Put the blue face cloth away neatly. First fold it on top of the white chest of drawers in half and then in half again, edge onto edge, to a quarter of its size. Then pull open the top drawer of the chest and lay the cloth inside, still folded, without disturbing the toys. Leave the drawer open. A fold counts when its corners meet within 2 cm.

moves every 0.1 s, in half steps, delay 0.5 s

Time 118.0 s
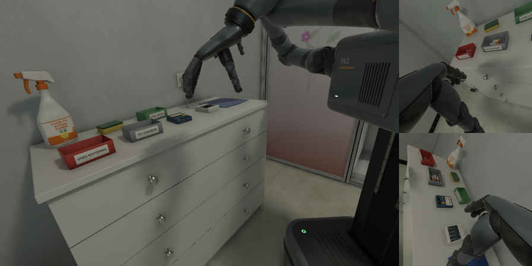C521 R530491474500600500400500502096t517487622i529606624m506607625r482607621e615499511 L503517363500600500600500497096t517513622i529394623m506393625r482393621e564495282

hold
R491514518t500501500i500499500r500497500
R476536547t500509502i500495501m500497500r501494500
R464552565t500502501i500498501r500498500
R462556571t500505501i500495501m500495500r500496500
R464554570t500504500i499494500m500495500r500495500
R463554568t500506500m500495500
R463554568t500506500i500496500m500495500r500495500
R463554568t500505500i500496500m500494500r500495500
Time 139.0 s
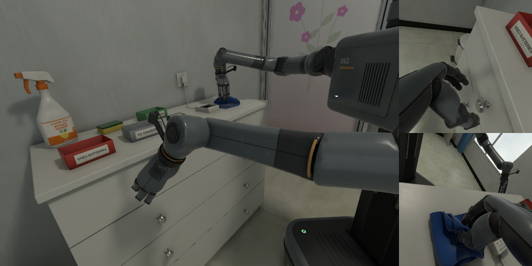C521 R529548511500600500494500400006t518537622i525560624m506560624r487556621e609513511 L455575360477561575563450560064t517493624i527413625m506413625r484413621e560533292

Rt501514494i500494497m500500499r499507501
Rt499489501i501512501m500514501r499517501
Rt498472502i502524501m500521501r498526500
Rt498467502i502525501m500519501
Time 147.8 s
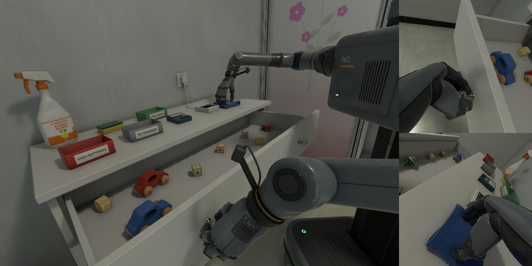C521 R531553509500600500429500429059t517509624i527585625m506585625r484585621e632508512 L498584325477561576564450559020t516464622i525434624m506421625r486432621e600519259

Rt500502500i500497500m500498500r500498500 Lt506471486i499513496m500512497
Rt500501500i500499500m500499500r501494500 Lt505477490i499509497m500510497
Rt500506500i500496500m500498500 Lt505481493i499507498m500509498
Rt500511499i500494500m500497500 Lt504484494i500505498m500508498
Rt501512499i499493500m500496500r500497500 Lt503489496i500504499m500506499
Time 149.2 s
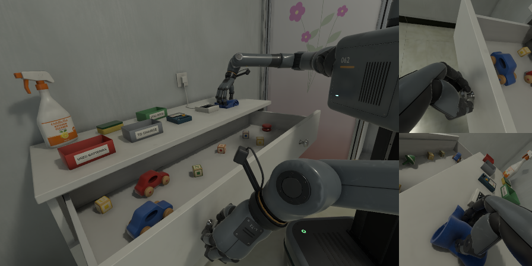C521 R530554509499600500430499429035t517524622i526575624m506576624r485575621e632509512 L498585325477561576563450559025t516468623i525432624m506420625r485430621e601520259

Rt500500501i500498500m500498500r500497500 L500500500t500504499i500497500m500502500r500498500
Rt500503500i500497500m500498500 Lt500517500i501490500m500495500r499493500
Rm500498500r500497500 Lt500517501i501486500m500493500r499491500
Rt500501499 Li501493501m500496500
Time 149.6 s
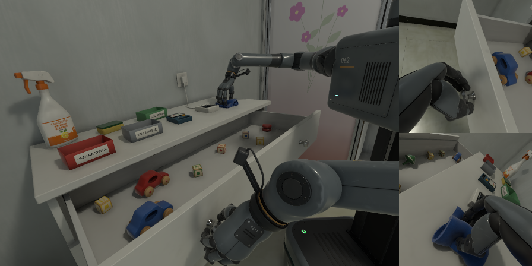C521 R530553508499600500430499429031t517525623i526572624m506573624r485570621e632509512 L498585324477561576563450560032t517471623i526428624m506417625r485426621e601520259

Rr500497500 Lm500501500
Li500503501m500503500
Rt500501500m500499500 L500498500t500503500i500499500m500501500r500498500
Rt500505500i500496500m500498500 L505488487i500499500
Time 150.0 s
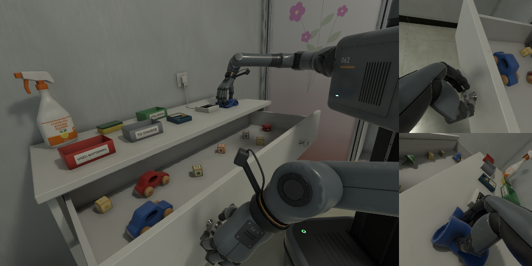C521 R530553508499600500430500429029t517525623i526570624m506571624r486568621e632509512 L499585324477561576563450560050t517483623i527418624m506415625r484420621e601520259

Rt500509499i499494499m500497500 L509474472
R504508503 L511464462
Rt501509498i500494499m500497500r500498499 L509456458
Rm500497500 L502438462
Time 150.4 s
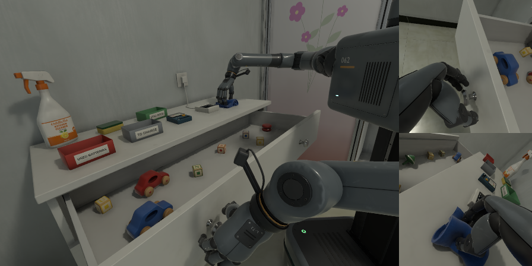C521 R530553508499600500430500429029t517525623i526570624m506570624r486566622e632509512 L498585324477561576563450560056t516489623i527417625m506416625r484417621e601519259

Ri500495499r500498500 L496422464
R504506503t500506499i500495499m500497500r500498500 L493410466
R504500503r500498500 L491414471
R501484502m500497499r500498500 L494444483
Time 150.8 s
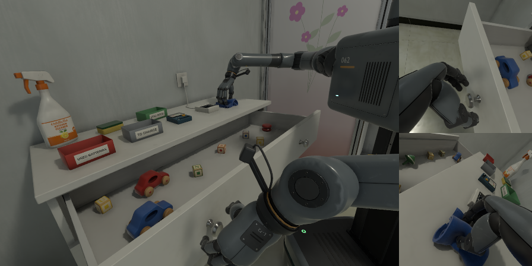C521 R530553508499600500430500429022t517529623i525567624m506569624r486565622e632509512 L500579317476561576563450560059t516491623i527415625m506415625r484415621e605508257

R501464502t501507498i500495499m500497499r500498500 L497482495
R500450500m500497499r500498500
R500442500i500495499
R500440500m500497500
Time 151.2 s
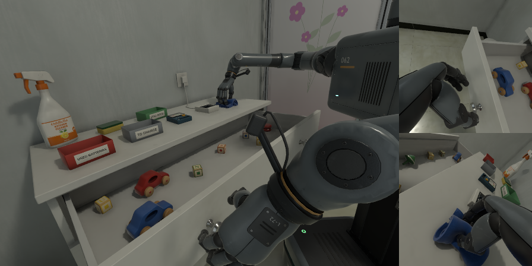C521 R531553509500600500430500429018t517531622i525565624m506567624r486563621e632509512 L499559308476561575563450560059t516491623i527415625m506415625r484415621e609493258

R500446500500502500500e497484499
R500468500r500499500e496486500
Rt500507498i500495499m500497499e496492500
Rr500498500
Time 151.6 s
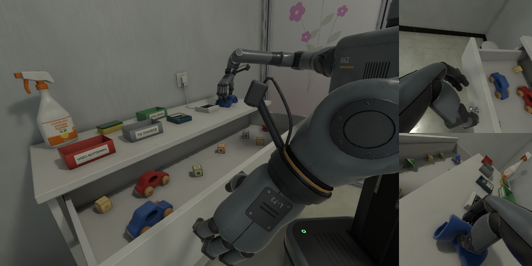C521 R531543509500600500430500429016t517532622i525564624m506566624r486562621e632507512 L499557308477561575563450560059t516491623i527415625m506415625r484415621e610492259

hold
hold
hold
Ri500495499
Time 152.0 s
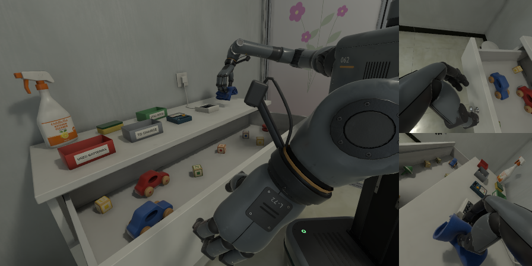C521 R531536508500600500429500430016t517532622i525564624m506565624r486561621e631505512 L499557308477561575563450560059t516491623i527415625m506415625r484415621e610492259

hold
Rt501508498
Rm500497499
Re495522503
Re493544503
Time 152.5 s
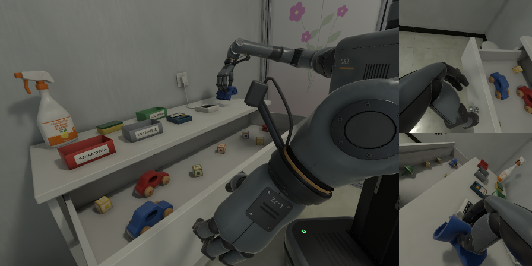C521 R531536509500600500429500430015t517532622i525563624m506564624r486560621e631505512 L499557308477561575563450560059t516491623i527415625m506415625r484415621e610492259

Ri500494498e485554500
R500500500e479558499
Re480556496
R497498499e477554493
Re473556490
R499500487e475550490
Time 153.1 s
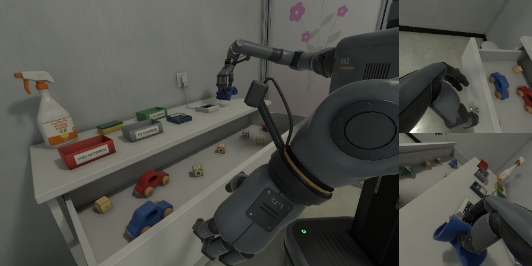C521 R531536509500600500429500430015t517532622i525563624m506564624r486560621e629513512 L499557308477561575563450560059t516491623i527415625m506415625r484415621e610492259

R500502447e491536491
R498500410
R498498397503500501500
R500500396
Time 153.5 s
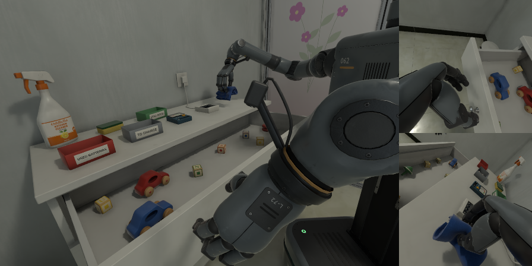C521 R531536509500600499429500430015t517532622i525563624m506564624r486560621e624525511 L499557308477561575563450560059t516491623i527415625m506415625r484415621e610492259

R498502397e489512496
R497502400e485512496
R497502400498502501500
R498502397
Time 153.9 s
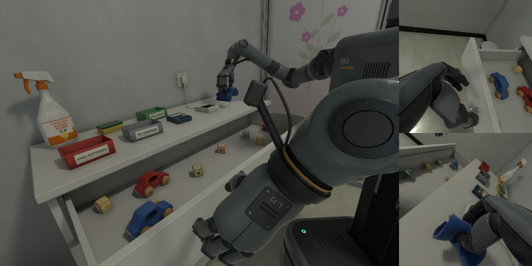C521 R530536495500600500429500430015t517532622i525563624m506564624r486560621e623530509 L499557308477561575563450560059t516491623i527415625m506415625r484415621e610492259

R498500397
R498500397
R497502400
R494502401
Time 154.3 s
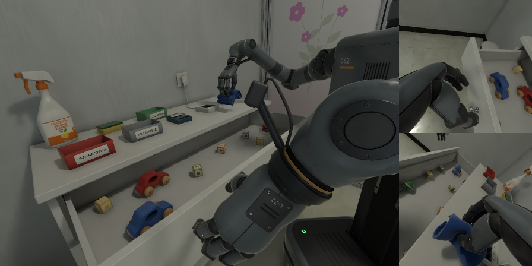C521 R529537470500600501429501430015t517532622i525563624m506564624r486560621e620531509 L499557308477561575563450560059t516491623i527415625m506415625r484415621e610492259

R487504402496500502500
R479508404
R469512406
R460518410
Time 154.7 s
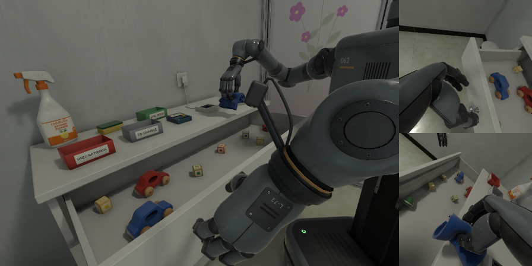C521 R529537450501600501428501430015t517532622i525563624m506564624r486560621e612526509 L499557308477561575563450560059t516491623i527415625m506415625r484415621e610492259

R461528421
R468542436
R481562456
R492580473
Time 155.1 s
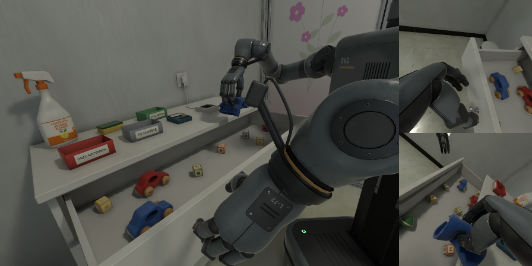C521 R525539426501600500428501431015t517532622i525563624m506564624r486560621e597523506 L499557308477561575563450560059t516491623i527415625m506415625r484415621e610492259

R501594484
R507598490
R507598492
R506592493
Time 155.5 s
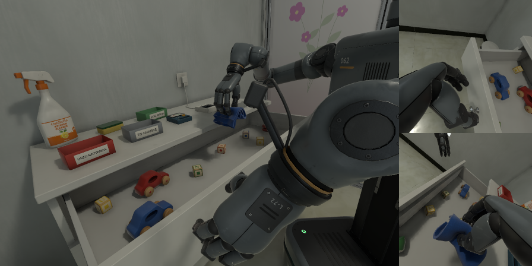C521 R518546412501600500428501430015t517532622i525563624m506564624r486560621e584529498 L499557308477561575563450560059t516491623i527415625m506415625r484415621e610492259

R503570496
R502548499
R502542499
R500538500498500501500
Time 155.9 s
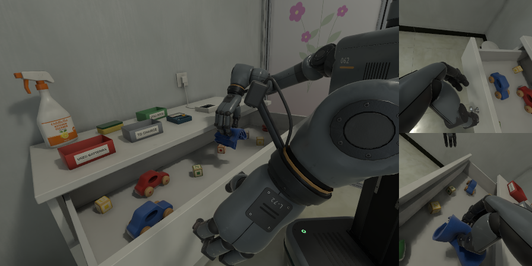C521 R519570409501600500428501431015t517532622i525563624m506564624r486560621e588538497 L499557308477561575563450560059t516491623i527415625m506415625r484415621e610492259

R500528500
R500518500i500495499
R500516500t500504500i500498500m500499500r500502500
R500514500t500497500i500503500m500503500r499507500
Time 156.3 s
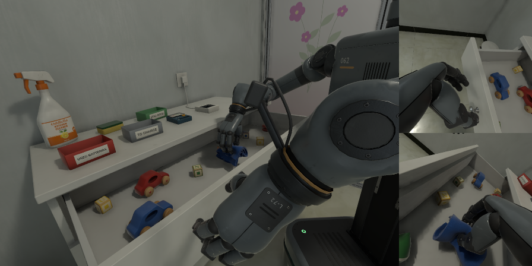C521 R519583408500600501428501431015t517532622i525563624m506564624r486560621e591544495 L499557308477561575563450560059t516491623i527415625m506415625r484415621e610492259

R500514500t500492501i501507500m500506500r499509499
R500514500t500494500i500505500m500504500r499506499
R500512500t500490500i501508500m500507500r499508500
R500510500t500495500i500504500m500503500r500504500
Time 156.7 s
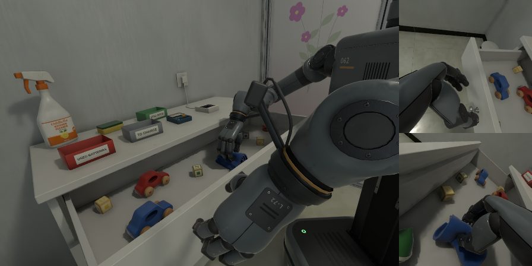C521 R519588408500600500428500431016t517532623i525563624m506564624r486560621e593546495 L499557308477561575563450560059t516491623i527415625m506415625r484415621e610492259

Rt500492500i501507500m500508500r499508500
R500504500t500494500i501506500m500507500
Rt500494500i501506500m500507500
Rt500495500i500504500
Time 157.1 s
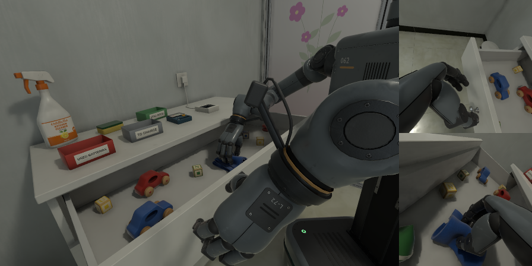C521 R519591408500600500428500431029t517524623i526570624m506570624r485569621e594547494 L499557308477561575563450560059t516491623i527415625m506415625r484415621e610492259

Rt500497501m500503501
Rt500493501i501506501m500506501r500505500
Rm500506501
Rt500495500i501505500m500506500
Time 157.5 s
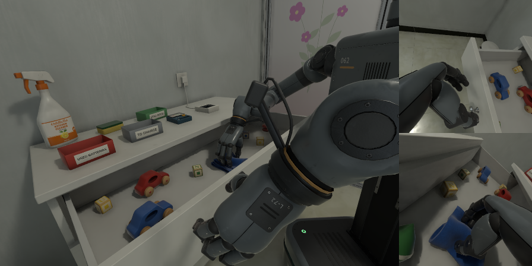C521 R519592408500600500428500431044t517516623i526577624m506578624r485576621e594547494 L499557308477561575563450560059t516491623i527415625m506415625r484415621e610492259

Ri500504499m500503500
Rt500505500i500499500m500499500r500496500
Rt500511499i500495500m500496500
Rt501515499i499492500m500495500
